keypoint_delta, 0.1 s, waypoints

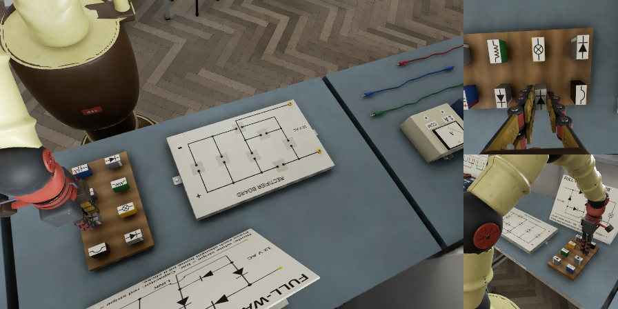R -266 672 172, 0 100 0, 39 0 -92, 19. Camera 743, 8 88 46, 100 -9 0

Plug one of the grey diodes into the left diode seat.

R512466505507499485492499519
